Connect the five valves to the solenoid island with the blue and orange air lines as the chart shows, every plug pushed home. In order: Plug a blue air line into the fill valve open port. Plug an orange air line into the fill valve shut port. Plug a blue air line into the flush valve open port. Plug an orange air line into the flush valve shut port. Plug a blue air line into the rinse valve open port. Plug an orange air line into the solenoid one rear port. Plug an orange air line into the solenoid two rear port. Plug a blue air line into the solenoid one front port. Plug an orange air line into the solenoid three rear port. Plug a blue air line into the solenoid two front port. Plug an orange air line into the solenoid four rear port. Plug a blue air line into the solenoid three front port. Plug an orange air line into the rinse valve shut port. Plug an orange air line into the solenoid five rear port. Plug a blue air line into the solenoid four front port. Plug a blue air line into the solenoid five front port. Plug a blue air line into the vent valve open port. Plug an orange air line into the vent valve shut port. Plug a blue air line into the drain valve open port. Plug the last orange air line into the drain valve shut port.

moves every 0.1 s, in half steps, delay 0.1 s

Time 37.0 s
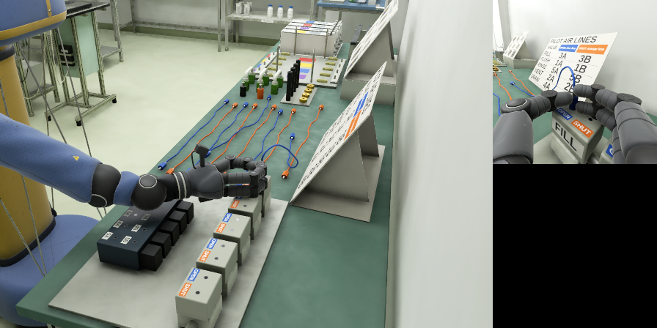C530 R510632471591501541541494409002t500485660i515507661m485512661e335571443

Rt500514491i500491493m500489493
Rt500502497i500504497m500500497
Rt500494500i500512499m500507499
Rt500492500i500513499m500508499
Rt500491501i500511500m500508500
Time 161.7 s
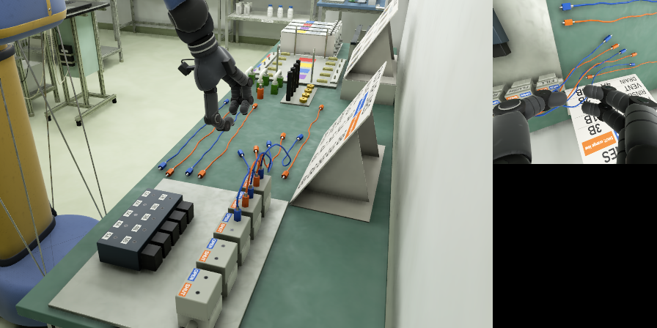C530 R496607489529595513530478593024t500476659i515522660m485522660e368513442

R525504587463410525500
R522508591469408526500e639454613
R522510595477408524500
R523514597483406519500
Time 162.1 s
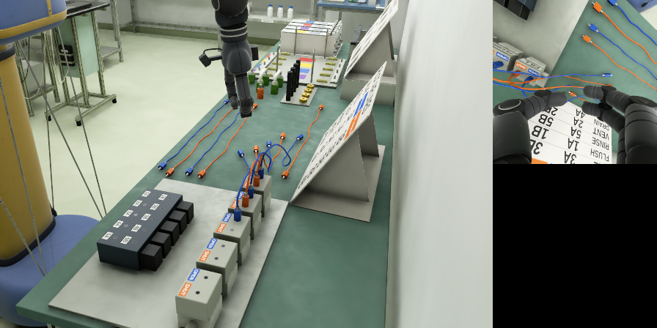C530 R500608506507600503465499594024t500476659i515522660m485522660e396503463

R521524598489406513500e589454604
R521528598494406506500e571426598
R520538591498408501500e559452587
R516556587500412500500e551508573
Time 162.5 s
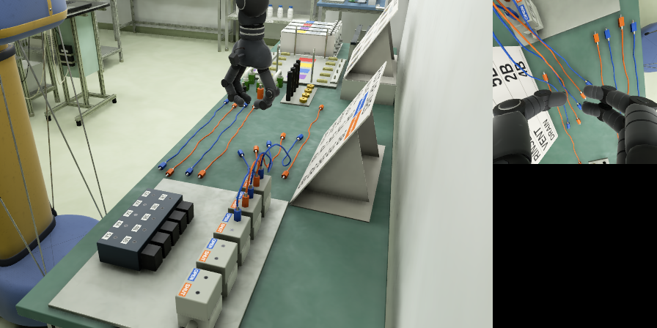C530 R505615525500600499413500549024t500476659i515522660m485522660e411491483

R515576578502422499500e545546562
R515590565501434497500e538556552
R509592545501458497500e529556546
R504582532501482497500
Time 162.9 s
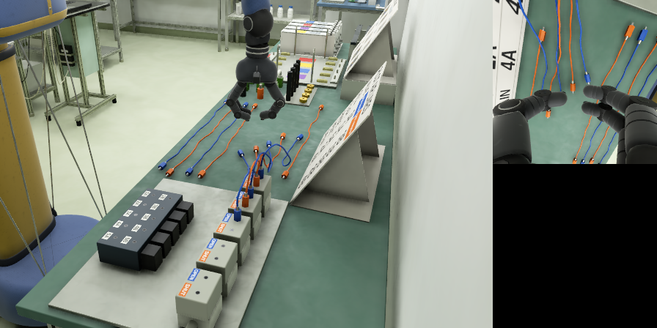C530 R509633539500600500400500503024t500476659i515522660m485522660e420500495

R498564517
R499538507
R497522504
R499512503
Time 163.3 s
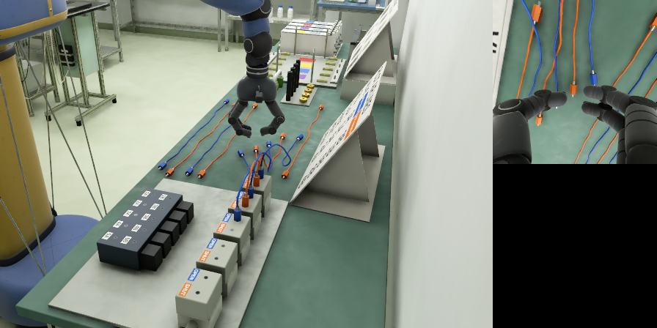C530 R509644541500600500400500501024t500476659i515522660m485522660e421507497

hold
R497502504
hold
hold
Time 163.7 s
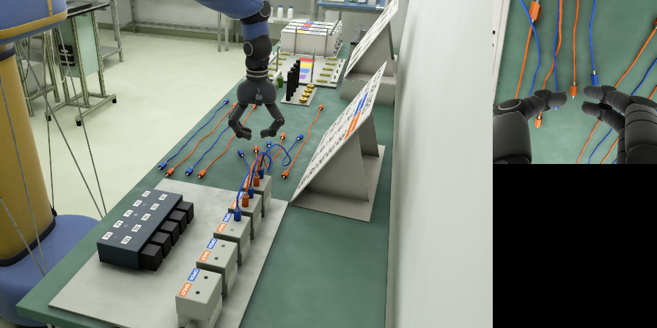C530 R509645541500600500400500501024t500476659i515522660m485522660e421507497

hold
R500508500499500507500m500499500
R502520499499500514500t500502499i500498499m500498499
R504526498498500517500t500501500i500499500m500499500
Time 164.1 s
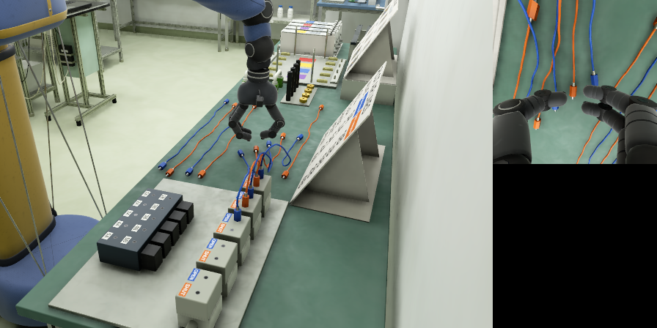C530 R509647540495600500400495501023t500476658i515522660m485522660e424510501

R504526500500500516500
R500526500500498513500
R497526499499498510500
R498520501
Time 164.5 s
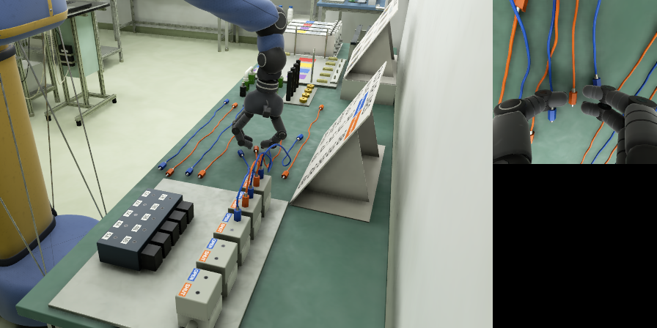C530 R510654540485599500401485500022t500477659i515521660m485521660e428516512

R499518503
R496512502
R498506501
hold
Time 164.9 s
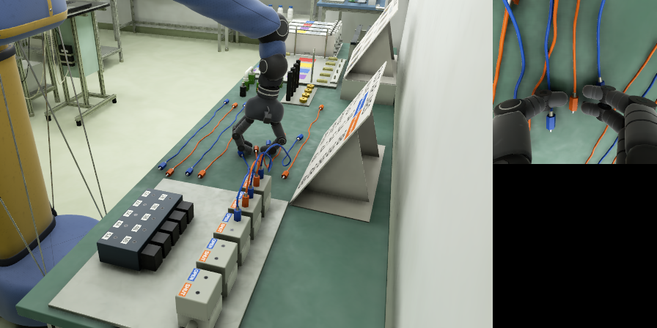C530 R510657540485599500401485500022t500477658i515521660m485521660e428519513

hold
Rt500503500i500496500m500496500
Rt500504500m500495500
Rt500504500i500495500m500495500
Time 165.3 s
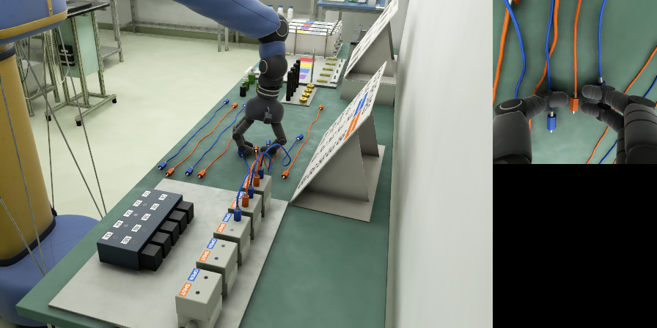C530 R510657540485599500401485500017t500479658i515519660m485519660e428519513

Rt500504500i500496500m500495500
Ri500496500m500495500
Rt500503500i500495500m500495500
Rt500501500m500499500
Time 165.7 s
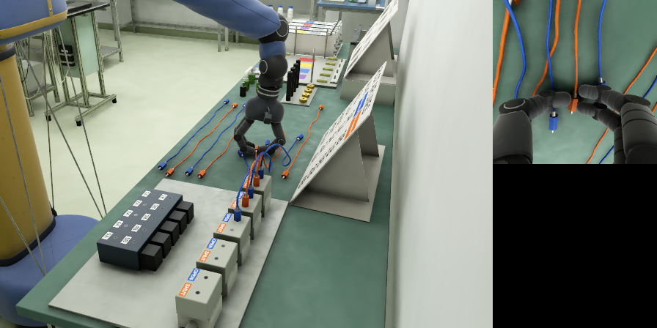C530 R510657540485599500401485500008t500483658i515514660m485513660e428519513

Rt500498500i500495500m500501500
Ri500495500
Ri500495500
Ri500495500
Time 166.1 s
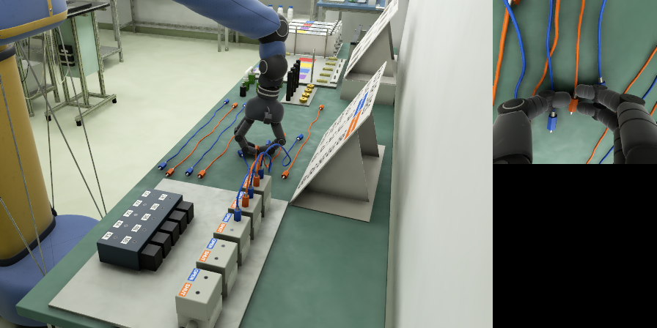C530 R510657540485599500401485500007t500482658i515508660m485514660e428519513

Ri500495500
Rt500501500i500500499m500499500
Rt500505499i500499499m500497499
hold
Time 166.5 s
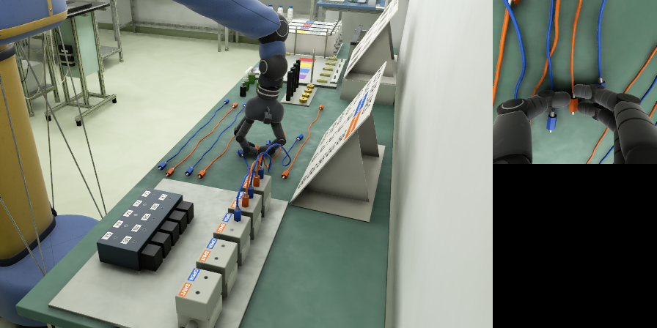C530 R510657540485599500401485500005t500482658i515506660m485514660e428519513

R497492504i500498499
R497484504i500497499m500497499
R496476502t500503499m500496499
R496472502m500496498
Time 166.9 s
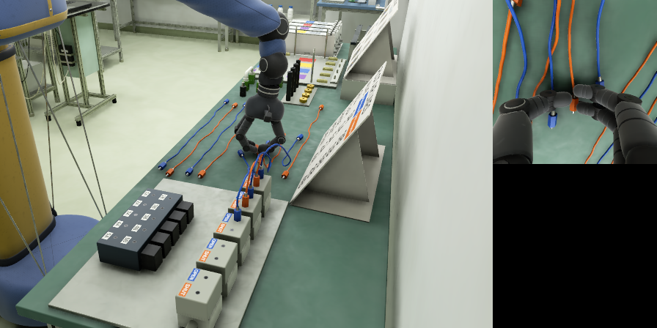C530 R510654540485599500401485500004t500484658i515506660m485513660e428517513

R497474504t500504498i500496498m500496498
R497480504t500505498m500495498
R499488503t500506497i500495497
R498492501m500494497
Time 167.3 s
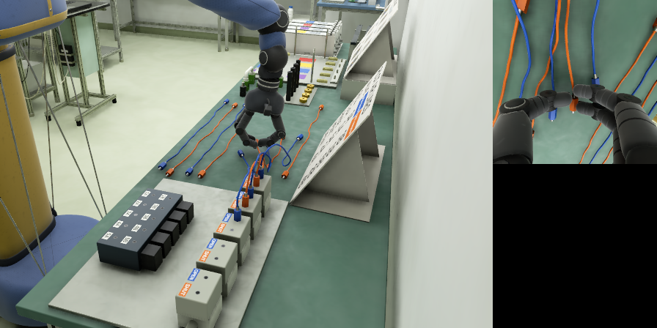C530 R510651540485599500401485500003t500484659i515506661m485513661e428514512

Rt500507497i500494497
Rm500493497
Rt500508496i500493496
Rm500492496
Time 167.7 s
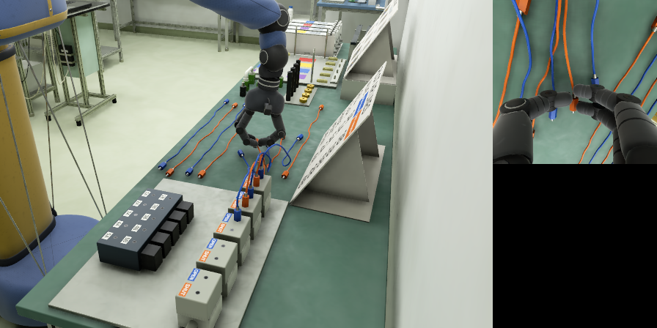C530 R510650540485599500401485500003t500484659i515506661m485513661e428514511

R496494502t500509496i500492496
R494478497501502493500t500509495i500492495m500491495
R490460490500506484500
R482438480500516475500t500510494i500491494m500490495
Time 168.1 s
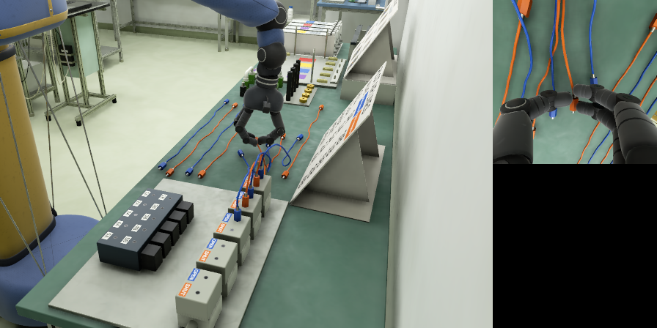C530 R509647538490600500400490502002t500485659i515506661m485513661e425510503

R477426478503526471500e441448387
R474422473505540468500t500511494i500490494m500489495e429450386
R473428471507552467500e423468387
R468440467511560466500t500512493m500489494e411496382
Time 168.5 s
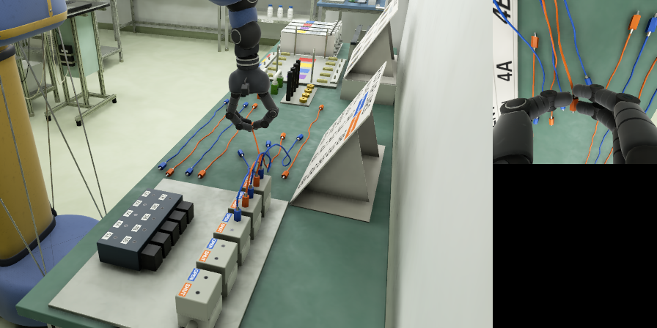C530 R504632533514599500405513530002t500485659i515505661m485513661e409500478

R471444463518564465500e408508389
R465464460524568469500t500514492i500489493m500488493e401530394
R465468457530574468500e398538401
R465472457536576469500e396544409
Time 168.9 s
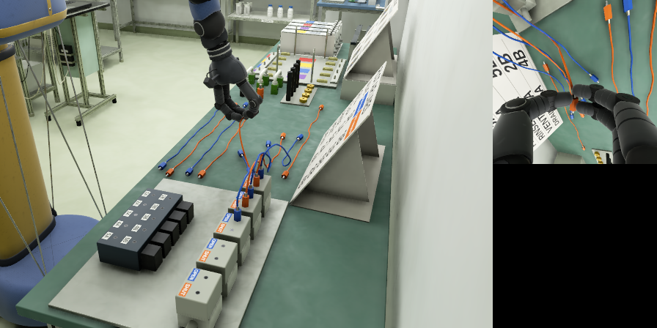C530 R498622524539592502438525574001t500485659i515505661m485513661e388502456

R464478458541576471500t500515491i500488493m500486493e393552417
R467478461548576471500e390554423
R468484463552574474500t500516490i500487492m500485492
R470484462557572476500
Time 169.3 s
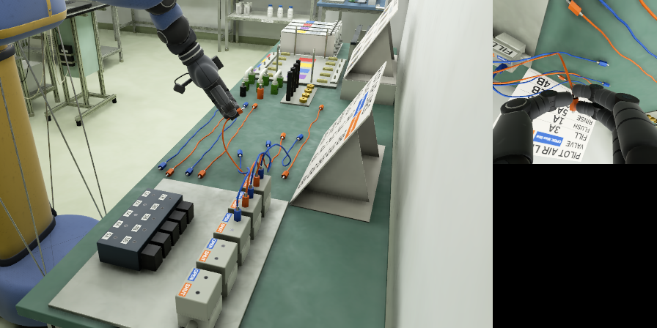C530 R492617515558581503493502600001t500485659i515504661m485513661e366512441

R471490463560570476500
R473490462563568477500t500517489i500486491m500484491e396552456
R471492463567566477500e398546462
R472492465570562478500t500518488i500486490e401544469
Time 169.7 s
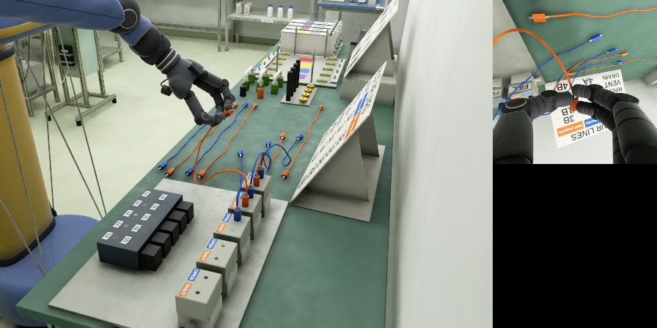C530 R486615507572569503539456581001t500485659i515504661m485513661e345523432

R472492465573558479500t500519488i500485490m500483490e405544476
R472492465575556479500e407542480
R472492465577552479500e412538484
R471492463579548478500e418530488
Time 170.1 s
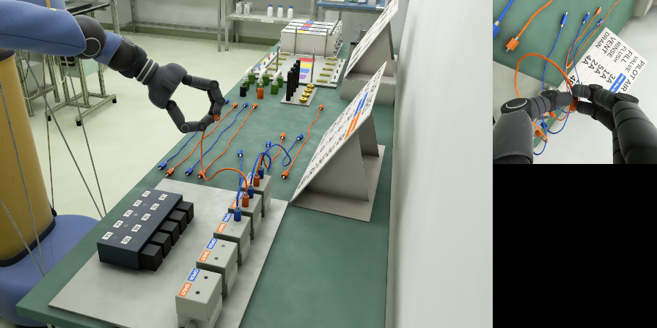C530 R481612499583556503553419524000t500485660i515504661m485513661e326530428

R470494462582546478500e425526491
R469494460583542477500e428526494
R468494458585538476500e432524496
R463496454585534476500e435520497
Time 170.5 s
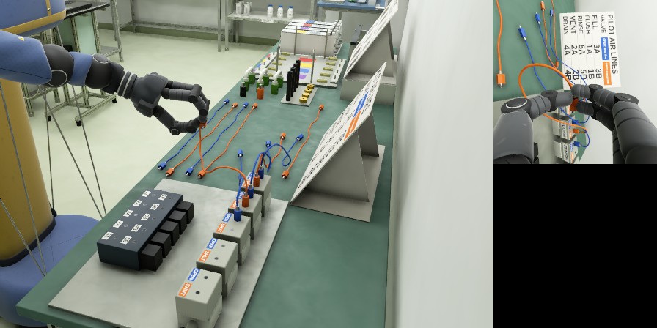C530 R475610490592540504537418456000t500485660i515504661m485513661e311535426

R461496449584530475500e440518499
R458498443582524476500e445516500
R454500436580520475500e450510500
R449506427576514477500
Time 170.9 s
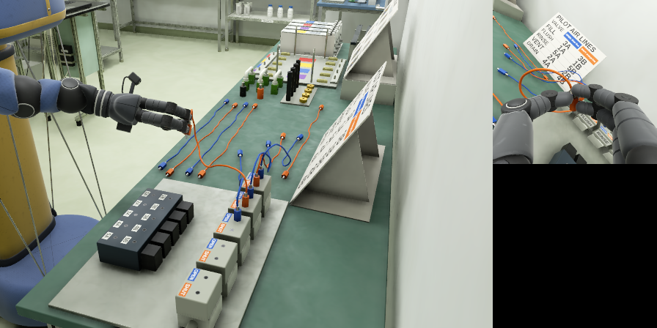C530 R466609478598521504513457410000t500485660i515504661m485513661e298536426

R445514420570510478500
R451530418554506478500
R464554429534504479500
R486570453516502484500
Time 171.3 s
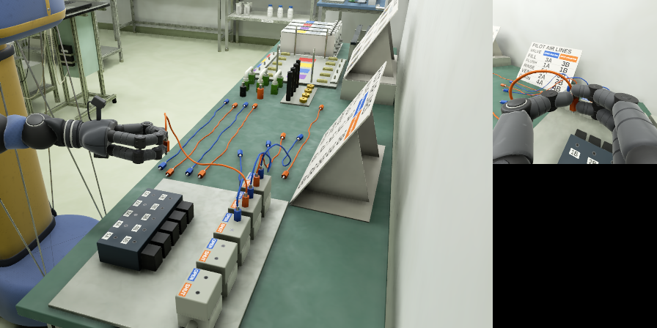C530 R456615461600505504504496400000t500485660i515503661m485513661e292539427

R508574482505500488500e544566517
R518562499e545556516
R512542505
R503524505
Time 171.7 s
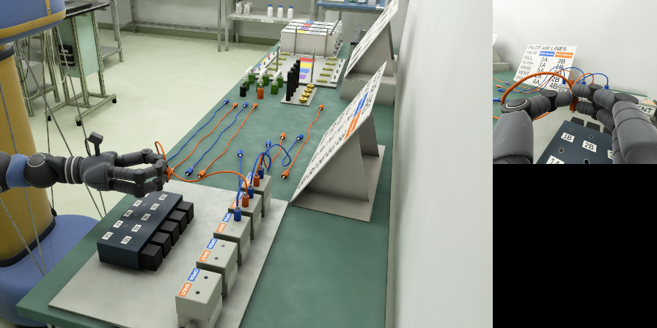C530 R458627458600500504504498400000t500485660i515503661m485513661e298549429

R500514504
hold
R499502503
hold
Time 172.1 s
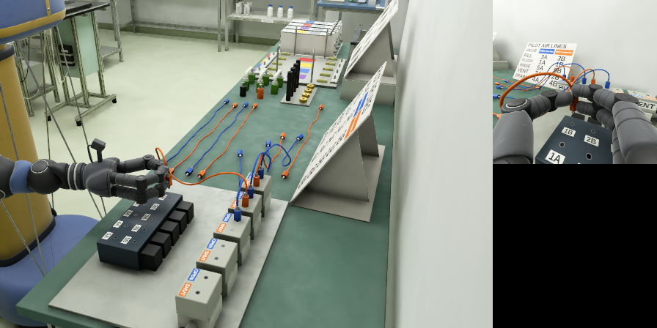C530 R458630458600500504504498400000t500485660i515503661m485513661e299551430

R499498503499500498500
hold
hold
hold
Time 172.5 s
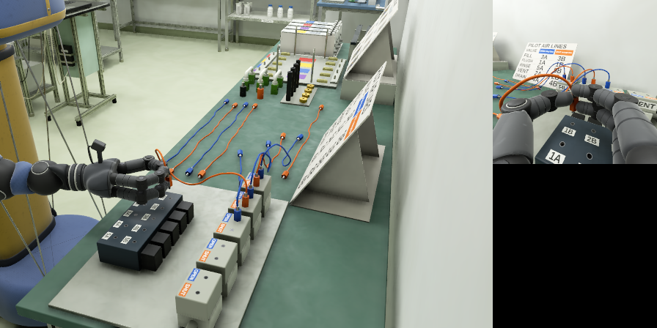C530 R458630458600499504504498400000t500486660i515504662m485513661e300552430

hold
hold
hold
hold
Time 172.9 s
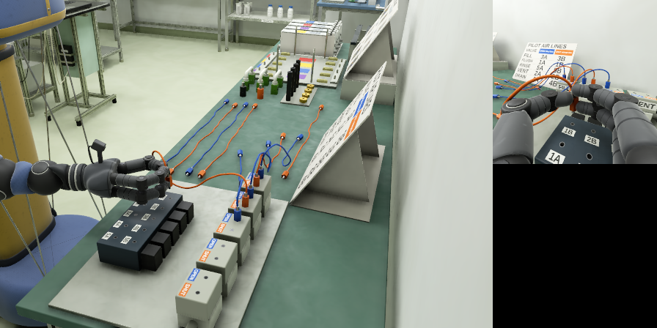C530 R458630458600499504504498400000t500486660i515504662m485513661e300552430

hold
hold
R495512503497500499500
R492526502496500497500
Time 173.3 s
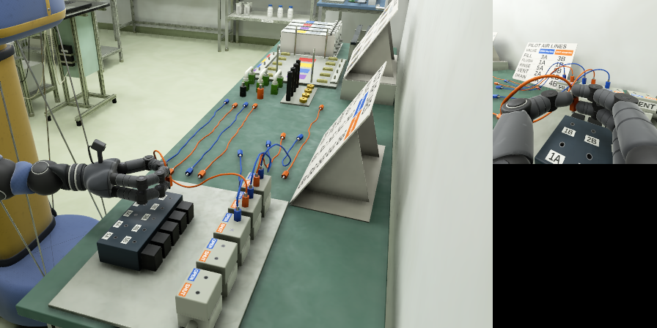C530 R458631458600499504504497400000t500486660i515504662m485513661e300552430

R496526502
R501516502
R505508504
R506504503
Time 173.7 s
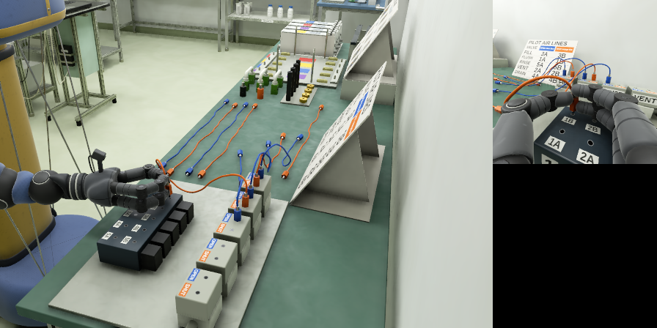C530 R458636458600498504504496400000t500486660i515504662m485513661e302556432

R505502502
R505502502
R502502504
R499506503
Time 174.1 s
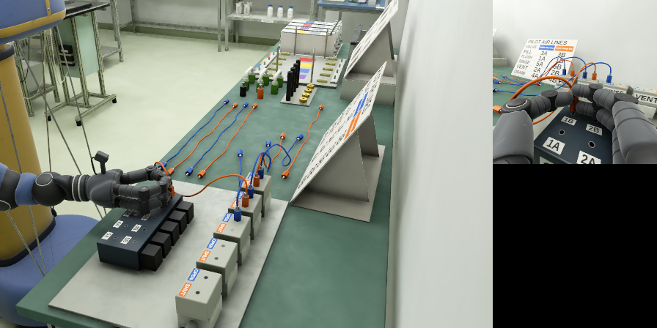C530 R459636458600498504504496400000t500486659i515504662m485513661e302557432

R499508503
R496512502
hold
hold
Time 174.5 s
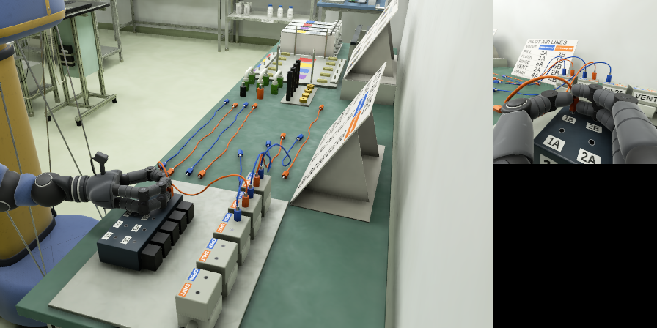C530 R459637458600498504504496400000t500485659i515504662m485513661e302558432

hold
hold
hold
hold
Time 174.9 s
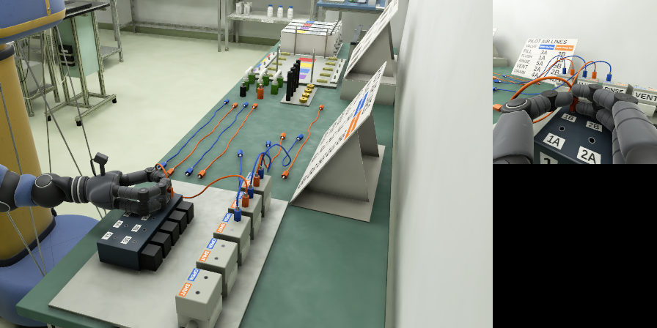C530 R459637458600498504504496400000t500485659i515504662m485513661e302558432

R501510502
R501514502
R501520502
R501522502e515514506
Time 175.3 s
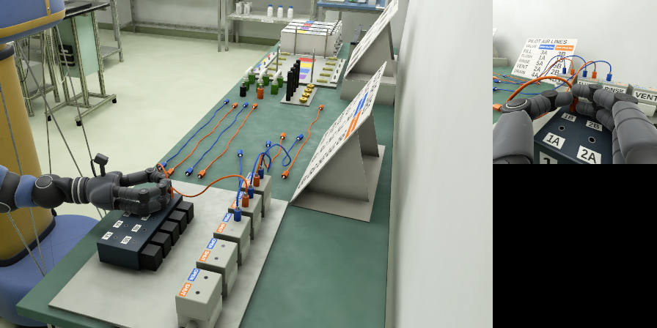C530 R459638458600498504504496400000t500485659i515504662m485513661e303558433

R500518500
hold
R500510500
R501504502
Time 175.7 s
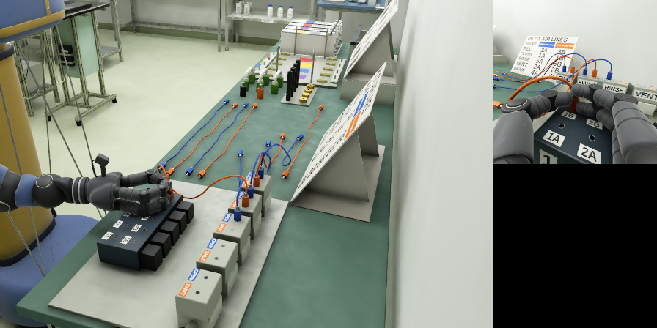C530 R459639458600500504504495400000t500485659i515504662m485512661e303557432

R499500503
R499498503
hold
hold
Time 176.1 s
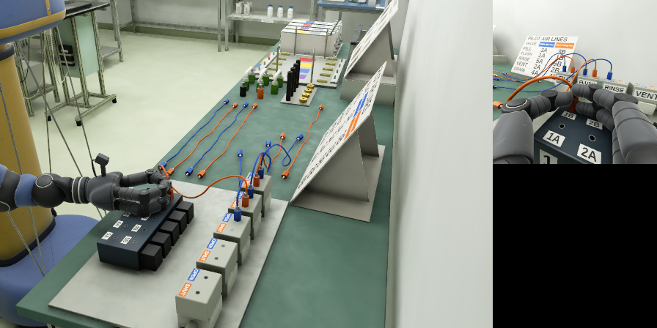C530 R459638458600500504504495400000t500485659i515504662m485513661e303557432

Rt500517489i500488491m500485492
Rt500507495i500501496m500495496
Rt500495500i500512499m500506499
Rt500491499i500518499m500510499
R499498503t500489500i500517499m500511500
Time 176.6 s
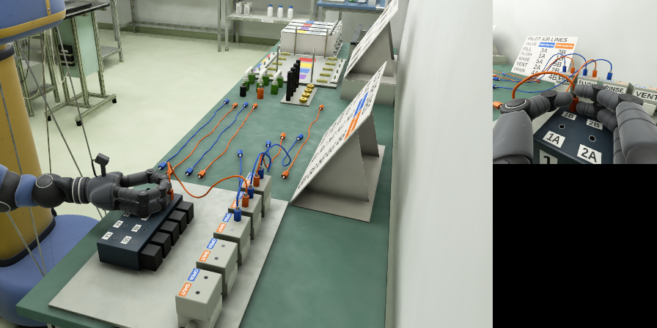C530 R459638458600499504504496400011t500482659i515514661m485517659e303557432

Rt500493500i500509499m500509500
Rt500498500m500506500
hold
Rt500501500
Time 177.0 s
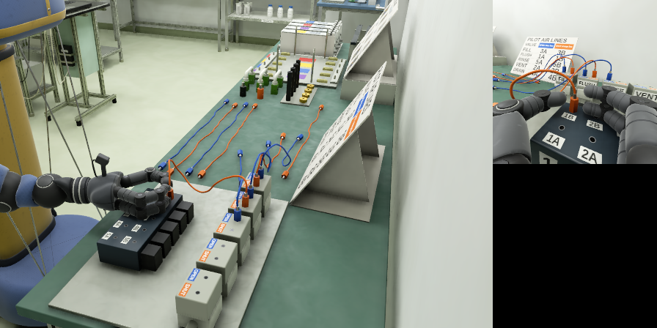C530 R459638458600499504504496400026t500475659i515523660m485525660e303557432

hold
R497498504m500499501
hold
R496498505m500498501
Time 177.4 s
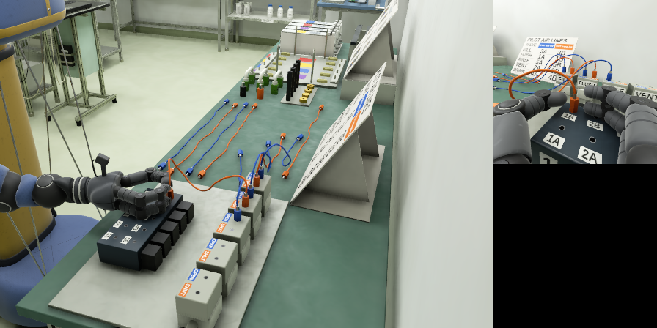C530 R459638458600499504504496400026t500476659i515523660m485525660e303557432

R493496504m500498500
R483494502m500498500
R470490503
R451482502500500500500m500498499
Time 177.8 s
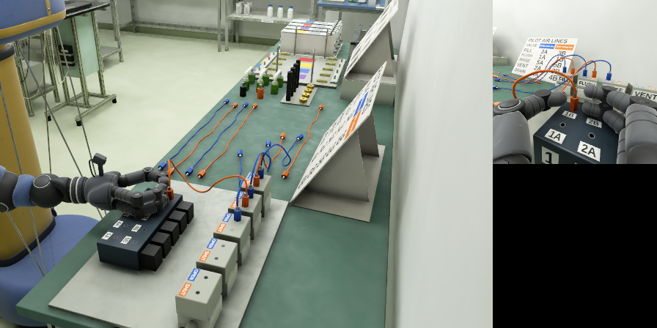C530 R456638458600499504504496400025t500476659i515523660m485523661e301556432

R435472501499500503500
R437454505500500512500m500499500
R452434512496500525500
R475420521491498537500
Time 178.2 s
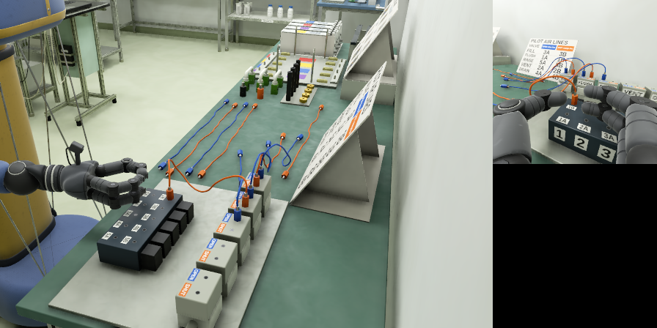C530 R444629459600508503503495400024t500476659i515523660m485522660e288542428

R494418526483494544500
R505424527475492546500
R512434526470488541500
R513442525467484541500
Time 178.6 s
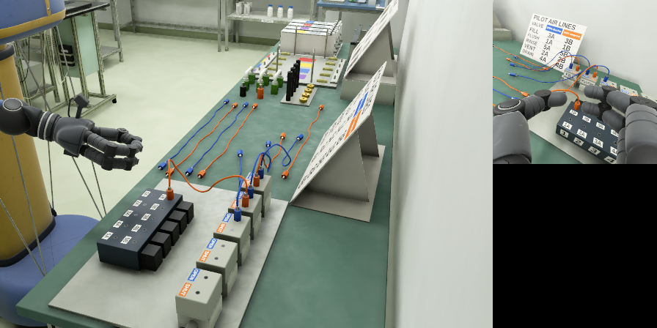C530 R444615464592538503511481402024t500476659i515523660m485522660e278523425

R517452527465480540500
R520456532465478540500
R524462535465474540500e562490493
R527468538465470540500e587496493
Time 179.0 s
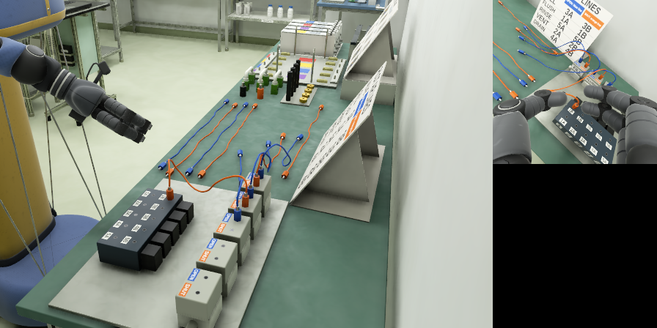C530 R447607470579561504532464412024t500476659i515523660m485522660e283519424

R531470545462466543500e619504497
R536472549462464548500
R537482551469466547500
R536488553475468546500
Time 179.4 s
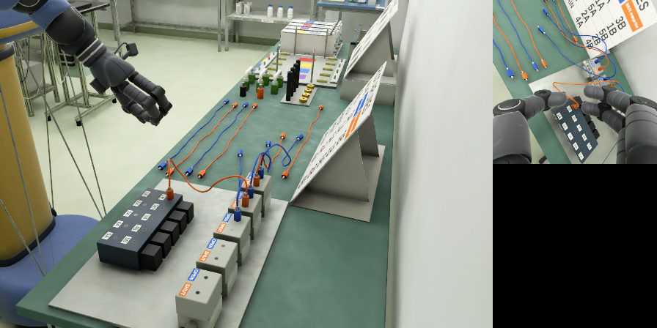C530 R453604479556583503564459435024t500476659i515523660m485522660e310520424

R535494556479470545500
R538498557484474545500e675480541
R539504559490478544500e675456553
R540508560492480543500e671442564
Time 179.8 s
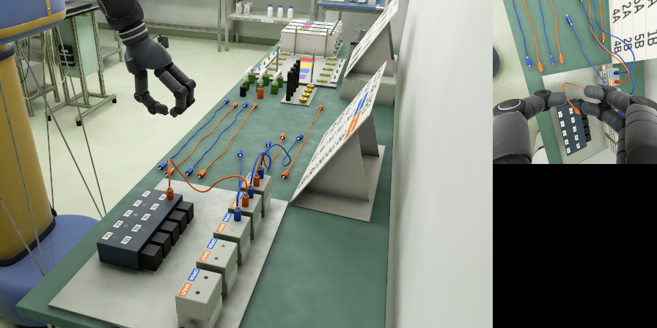C530 R460605489528596502585476454024t500476659i515523660m485522660e345516431

R538516561492484541500m500501500e660450572
R539526563495488537500
R536550562496488530500e629454578
R531580556497488515500e599440569
